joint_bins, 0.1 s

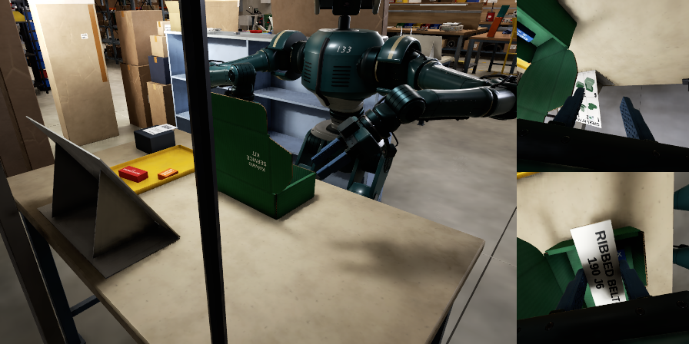R joints 78 28 -76 103 -98 101 -16, 432 -80 136, 0 0 -100, -100 1 0, 48. L joints 76 70 -74 100 -74 48 -23, 550 273 206, 52 -56 -65, 71 70 -4, 55. Torso joints 370. Base. Camera 1152 644 527, -66 -61 -43, -68 74 -1

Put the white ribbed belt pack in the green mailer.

129 112 126 118 126 127 135 91 128 128 128 128 128 128 128 126 128 128 128 128
